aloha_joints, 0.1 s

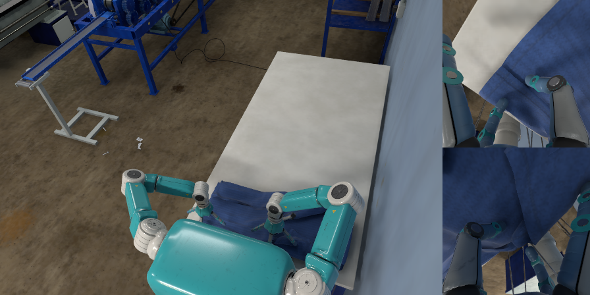R joints 98 33 -109 110 -75 55 87, 323 -83 79, -21 1 -98, -98 3 21, 44, tips 0 -29 123, 96 0 108, 0 29 123, -93 0 111. L joints 60 62 -81 120 -107 74 71, 341 250 28, -7 -1 -100, 100 -2 -7, 39, tips 0 26 123, 96 0 108, 0 -26 123, -94 0 110. Torso joints 468. Base. Camera -335 -261 1425, 59 32 -74, 37 -92 -11
[1.039, 1.077, -1.412, 2.098, -1.869, 1.289, 1.243, 0.31, 0.000, 0.026, 0.123, 0.096, 0.000, 0.108, 0.000, -0.026, 0.123, -0.094, 0.000, 0.110, 1.717, 0.581, -1.895, 1.918, -1.309, 0.952, 1.510, 0.35, 0.000, -0.029, 0.123, 0.096, 0.000, 0.108, 0.000, 0.029, 0.123, -0.093, 0.000, 0.111, 0.468, 0.000, 0.000, 0.000]

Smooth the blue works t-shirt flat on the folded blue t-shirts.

[1.043, 1.070, -1.413, 2.089, -1.862, 1.296, 1.240, 0.31, 0.000, 0.026, 0.123, 0.097, 0.000, 0.109, 0.000, -0.027, 0.123, -0.097, 0.000, 0.108, 1.723, 0.581, -1.903, 1.932, -1.328, 0.941, 1.530, 0.36, 0.000, -0.030, 0.123, 0.096, 0.000, 0.109, 0.000, 0.029, 0.123, -0.096, 0.000, 0.108, 0.468, 0.000, 0.000, 0.000]
